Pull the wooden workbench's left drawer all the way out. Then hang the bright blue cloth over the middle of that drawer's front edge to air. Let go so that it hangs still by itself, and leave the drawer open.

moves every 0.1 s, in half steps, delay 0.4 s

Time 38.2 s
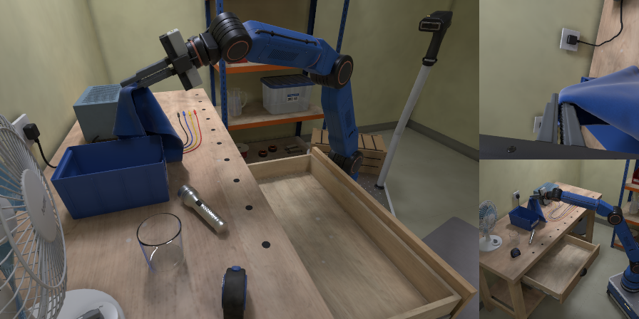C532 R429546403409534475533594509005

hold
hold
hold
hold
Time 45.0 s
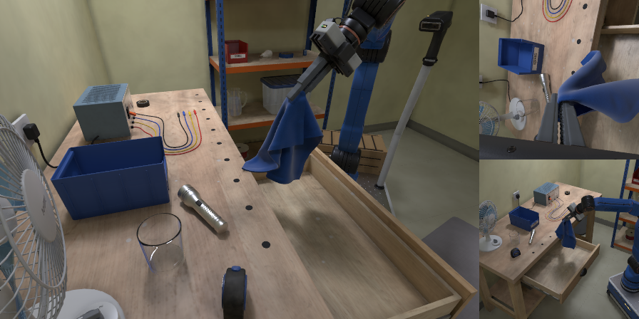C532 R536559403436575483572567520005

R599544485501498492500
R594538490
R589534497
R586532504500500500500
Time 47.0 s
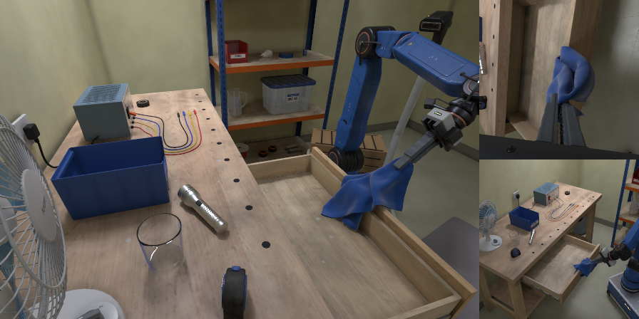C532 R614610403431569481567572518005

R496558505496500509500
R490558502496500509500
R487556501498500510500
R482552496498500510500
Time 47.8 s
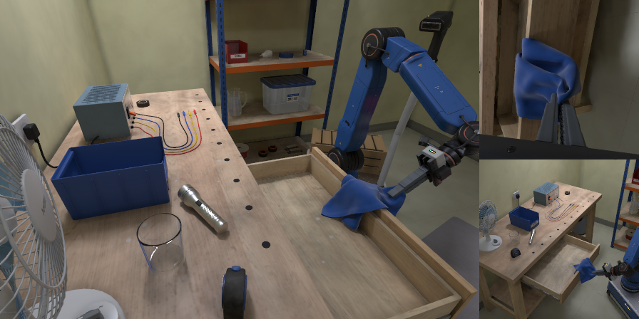C532 R615638404421558479556582515005

R483528494499500508500
R490514498
hold
hold
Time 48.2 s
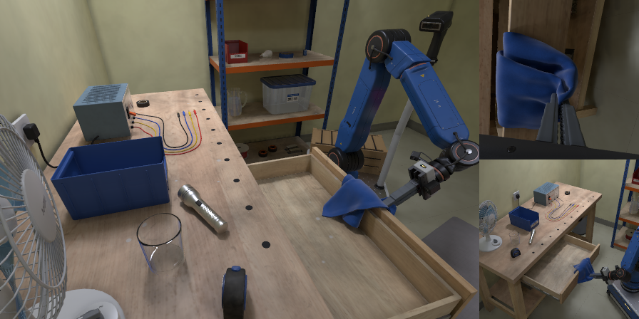C532 R611648402418552477550585514005

hold
hold
hold
R499498502
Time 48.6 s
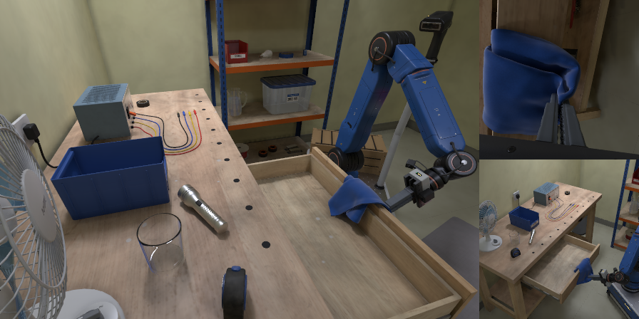C532 R609651402417550477548586514005

hold
hold
hold
R500496500500500500530
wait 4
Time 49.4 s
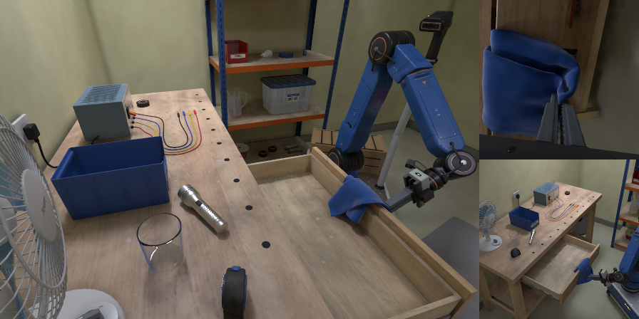C532 R609651402417550477549586514005

hold
hold
hold
R509492504
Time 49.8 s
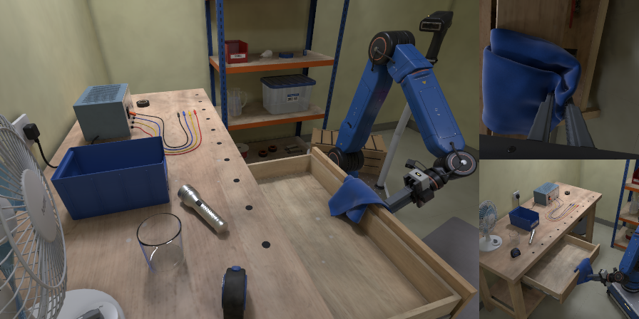C532 R609651401417550477549586514034

R523484508
R540474514
R558466517
R569460518
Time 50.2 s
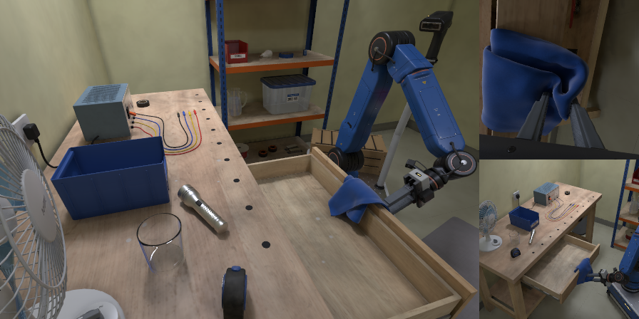C532 R609651401417550477549586514034

R569456518
R559460516
R545472512
R529484509
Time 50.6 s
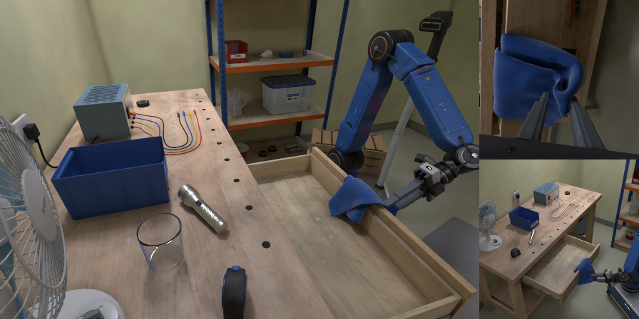C532 R620645405417550477548586514035

hold
hold
hold
hold
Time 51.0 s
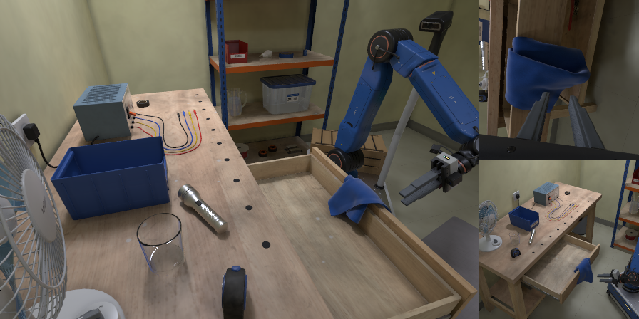C532 R630639407417550477548586514035

hold
R497480501
R493458501
R489430504500500496500
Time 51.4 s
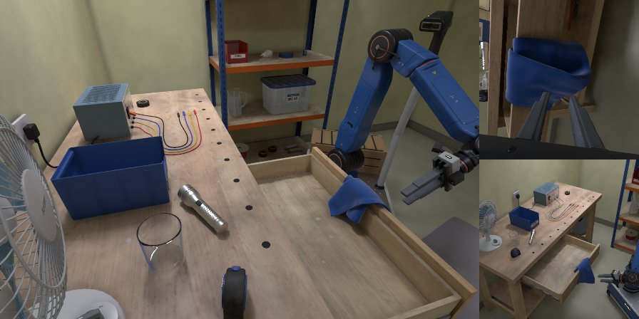C532 R631639407417550477548586514035

R486410502501500494500
R480396504
R476394505502500496500
R470392504498502495500
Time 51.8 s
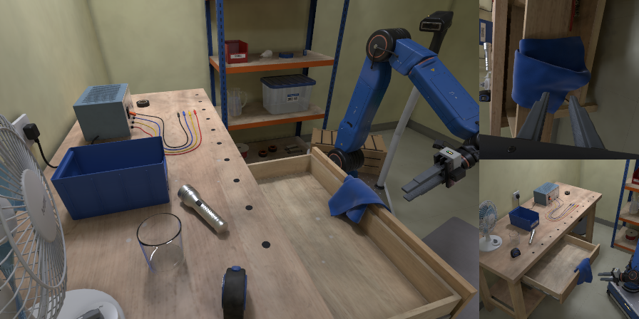C532 R629632407417551477549586514035

R463394505494506493504
R452400505488510492500
R442406507482516492503
R433422512478520490500
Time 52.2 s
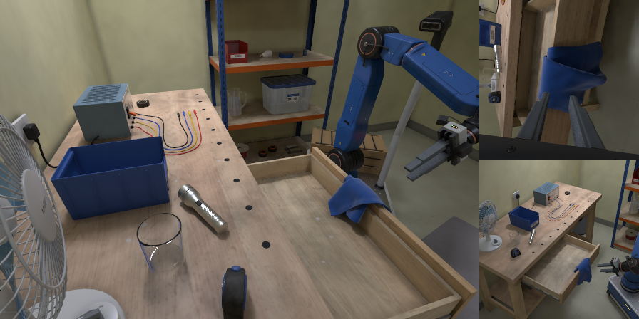C532 R624610408420555478554583514035

R431436513474522490500
R434452514471524491500
R440462512471524491503
R440464512471524491500
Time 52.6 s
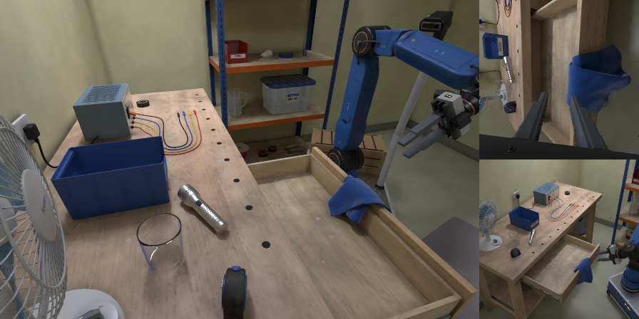C532 R612591409422559480560580499039

R437464513469526490504
R441466513471526491500
R444464512471524491500
R445464510471524491500
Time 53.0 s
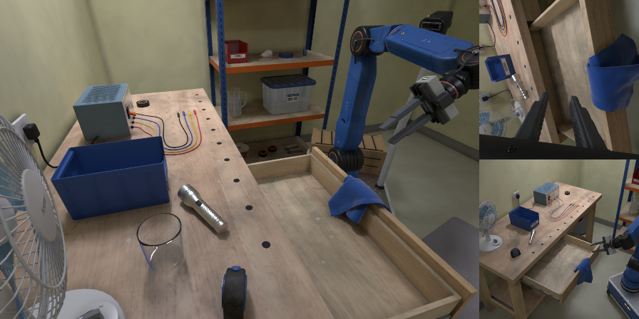C532 R598583412423561481564572471038

R441464509471524491503
R439466508471524491500
R439466508471524491500
R439466508471524491500
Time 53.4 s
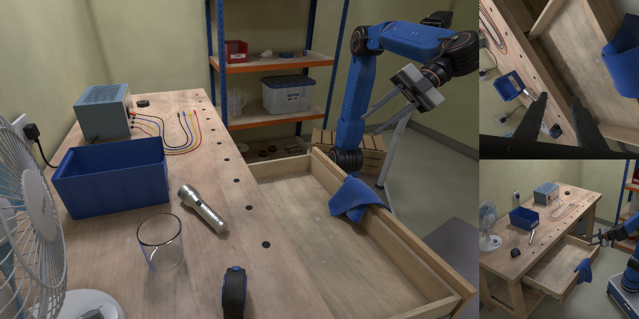C532 R587577414424562482562560449042

R438466507471524491503
R433464507471524491500
R428466509471524491500
R417468509471524491500
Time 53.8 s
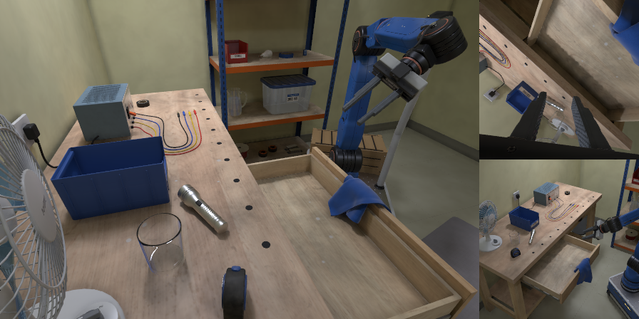C532 R572570415426565482553540425045

R409472507474522490500
R403480506477520492500
R397486508483516494505
R395490503486512496500
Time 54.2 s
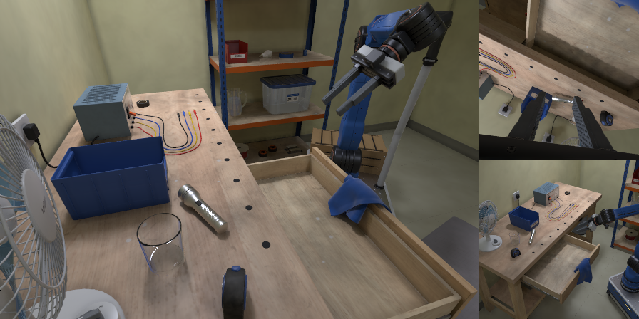C532 R556563417427566481540518410048

R393488500490508498500
R390492496494506499500
R390496496496504500500
R391502494498502499497
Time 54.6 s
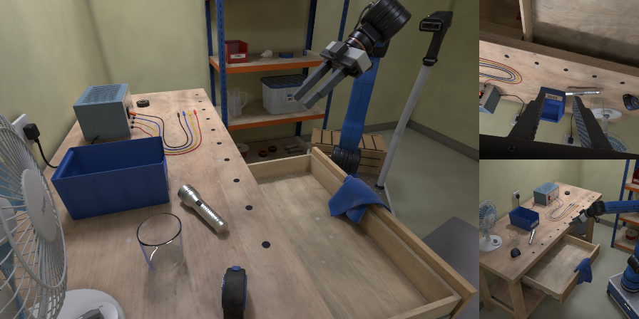C532 R534561418429568481530503405048

R393502493
R391504494
R390502496502500501500
R391504499
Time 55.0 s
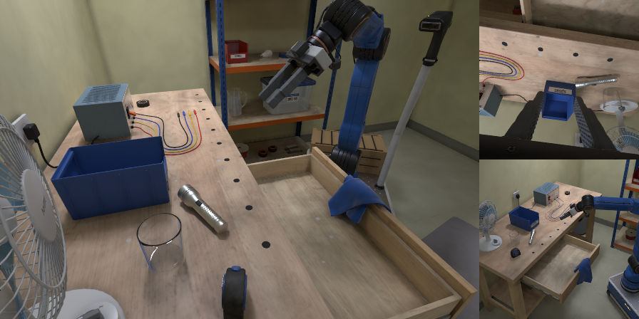C532 R510561417430569480527499404053

R395506499
R395504499499500502500
R392502495500500500500
R392502497
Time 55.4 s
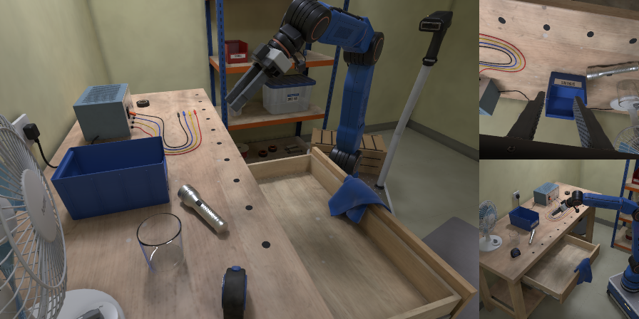C532 R486563416431570481527500404050

R400504499
R420502501499500502500
R445500501
R472496503
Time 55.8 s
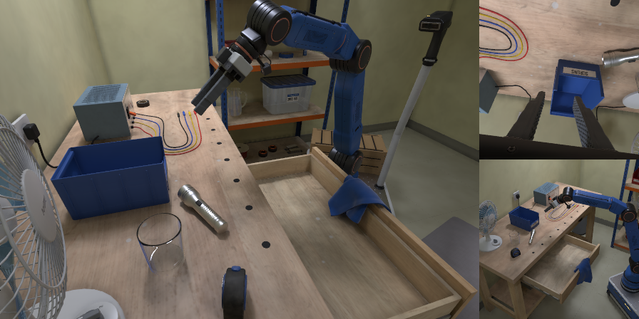C532 R463565415432571481527500404050

hold
hold
hold
R502496501500500500500
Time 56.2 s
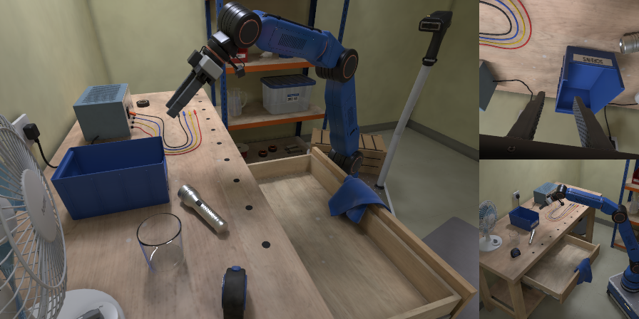C532 R450566415432571481527500404050

hold
R496500498498500504503
R489508495498500510500
R478520490496500518494
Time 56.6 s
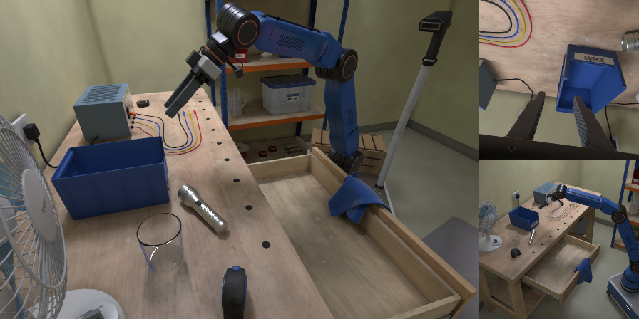C532 R450566415432571481527500404050

R465532486493500525500
R458538486491500529490
R458536486491500529500
R463530485494500524490
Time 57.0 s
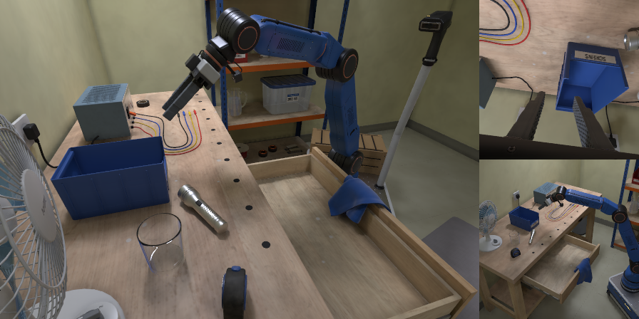C532 R447569414427566480527500404051

R469528486496500514500
R472524489
R471520491498500504500
R473520492499500502497
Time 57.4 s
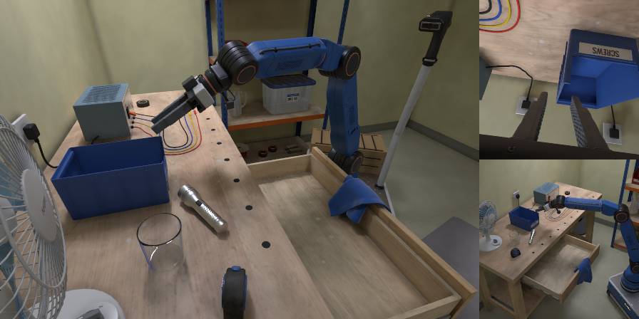C532 R438577410416550477527500404038

R476522494
R484514497
hold
hold
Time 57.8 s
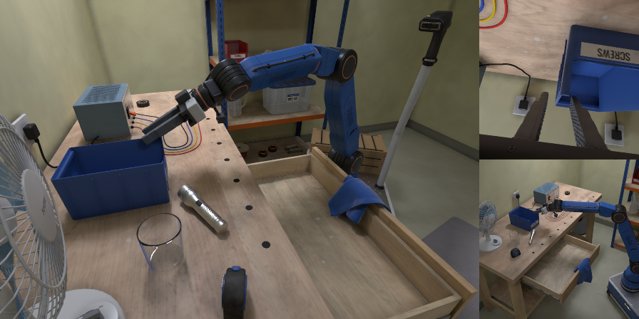C532 R431583408415547477527500404035

hold
R502496501500500500465
hold
hold
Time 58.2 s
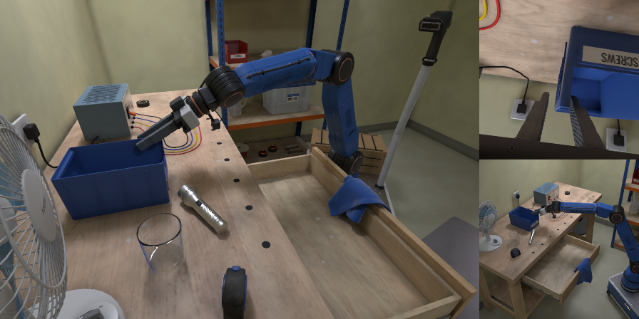C532 R429586407415547477527500404035

hold
hold
hold
hold
hold
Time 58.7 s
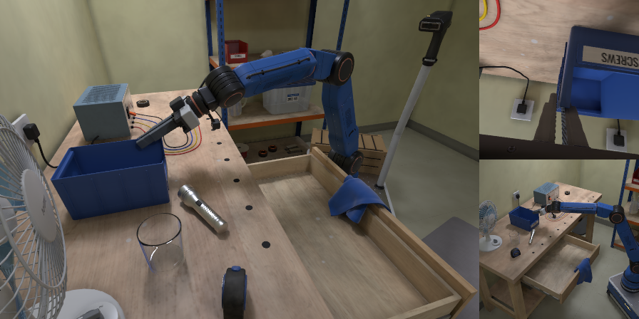C532 R429586407415547476527500404003

hold
hold
R504494502
hold
R504494502
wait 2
R491488491
R478482481
R465484471
R458486468
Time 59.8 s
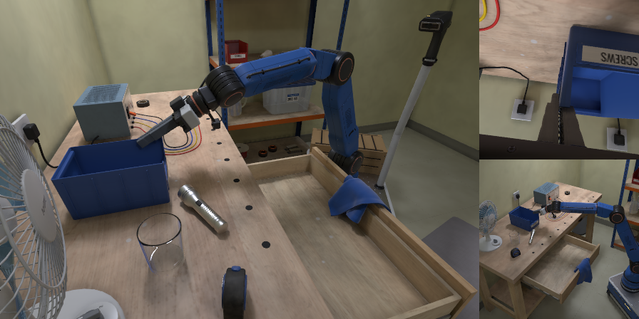C532 R429586407415547476526499404003

R452492465
R452494465
R459494470
R467496476
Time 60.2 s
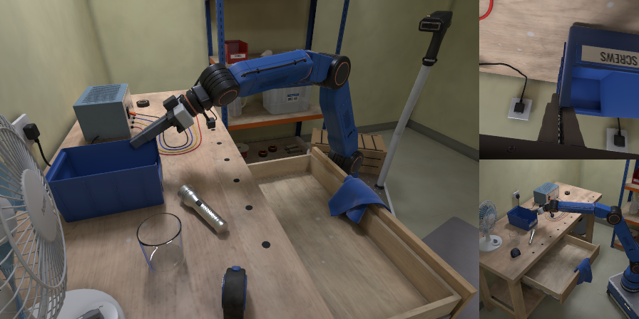C532 R423584403416549477526500404003

R478500481
R484504486
R493502492
hold
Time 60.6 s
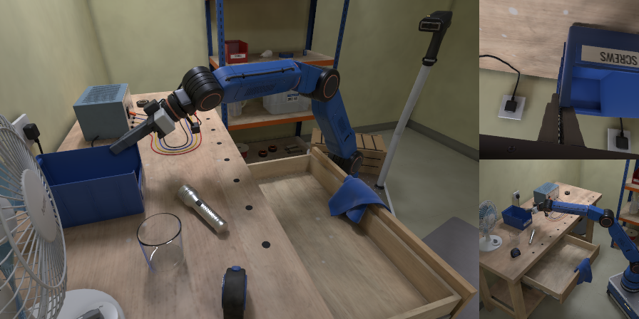C532 R413585396415548477526500404003

hold
hold
R501498503501500503532
hold
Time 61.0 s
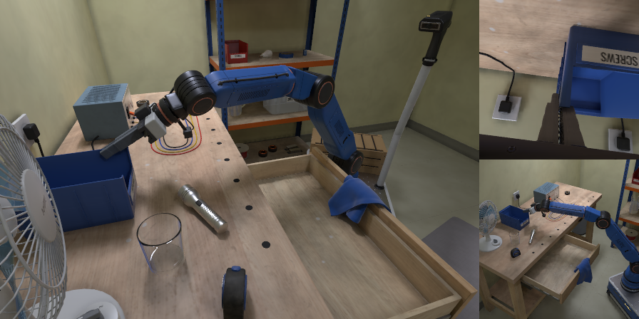C532 R410586393415547476527499404003

hold
hold
R502496501
hold
R510486502
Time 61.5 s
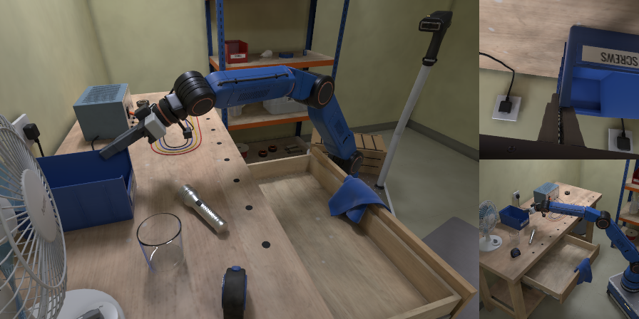C532 R410586393415547476526499404003

R522476505
R535464509
R545456512
R552454512501500498504
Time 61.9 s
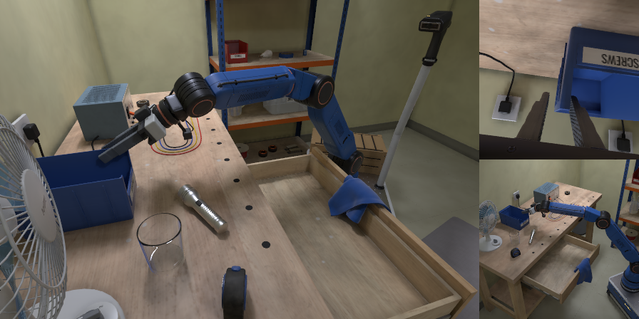C532 R410586393415547476526499404035

R555452514
R558454517500500500508
R562448519
R565444521500500500508
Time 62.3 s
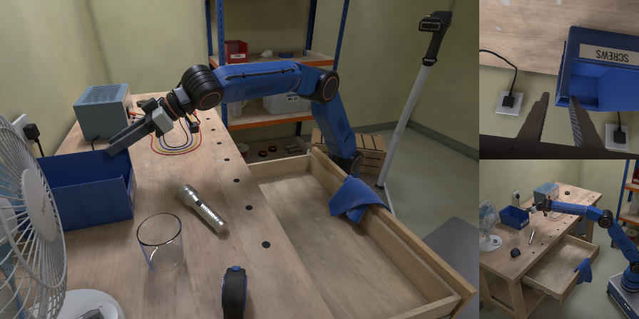C532 R417580395415547476527499404035

R569444522
R571446523501500498506
R567448522
R556456517500500500503
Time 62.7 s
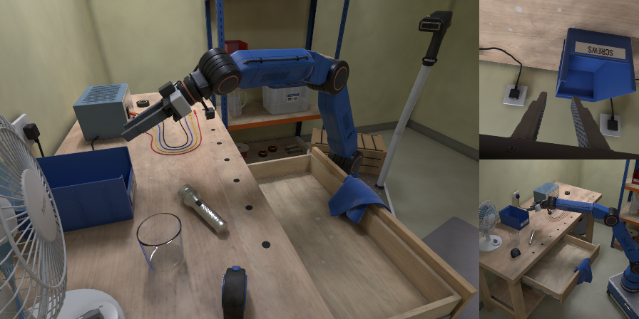C532 R430570398415546476527500404051

R543468513
R526480505
R512490503
R504496502
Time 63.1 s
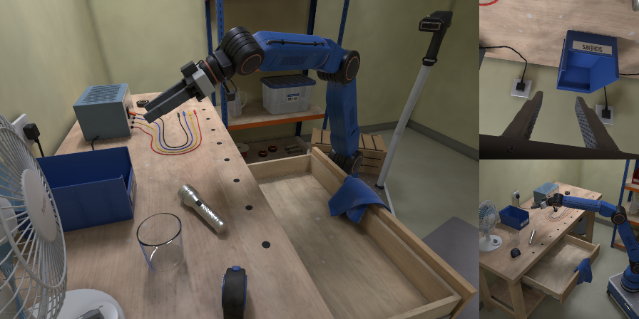C532 R443560402415547476527500404060

hold
hold
hold
hold
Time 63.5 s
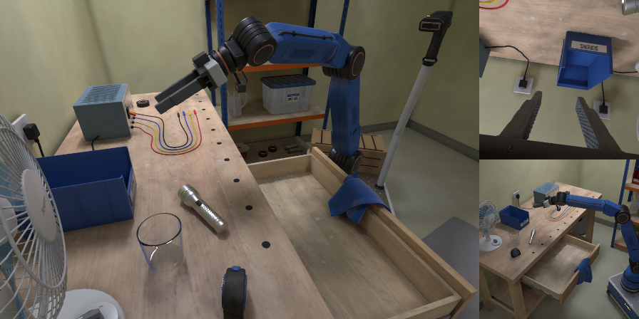C532 R448557403415547476527500404060

hold
hold
hold
hold
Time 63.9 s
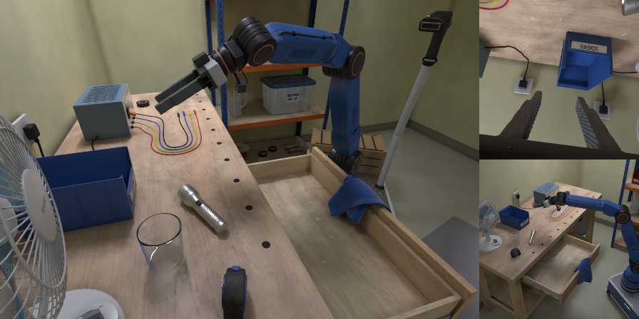C532 R448557403415547476527500404060

hold
hold
hold
hold
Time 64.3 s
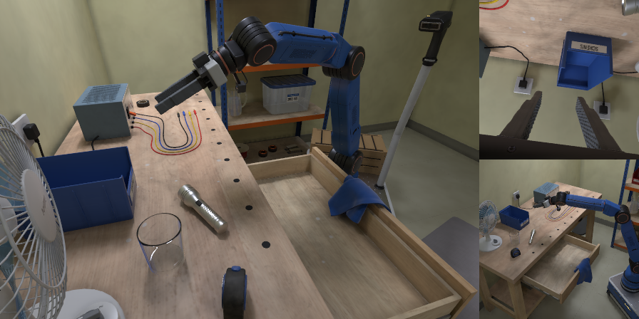C532 R448557403415547476527500404060

done
